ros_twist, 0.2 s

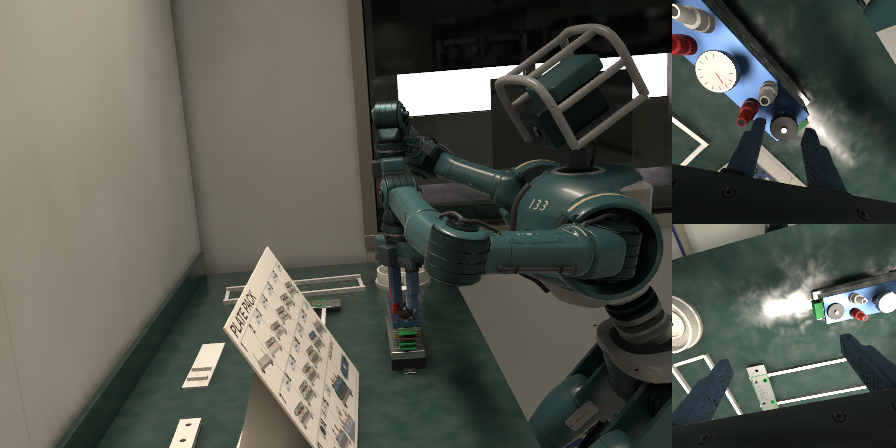R 379 -173 1038, 0 0 -100, 0 100 0, 110. L 384 80 915, 0 0 -100, -57 82 0, 38. Base. Camera 461 1409 1365, 3 -98 -21, -100 -1 -8

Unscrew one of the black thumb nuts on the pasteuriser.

right_twist: {linear: {x: 0.000, y: 0.000, z: 0.000}, angular: {x: 0.00, y: 0.00, z: 0.00}}
right_gripper: {position: 0.110}
left_twist: {linear: {x: 0.001, y: 0.000, z: 0.002}, angular: {x: -0.01, y: 0.00, z: -2.11}}
left_gripper: {position: 0.038}
cmd_vel: {linear: {x: 0.000, y: 0.000}, angular: {z: 0.00}}
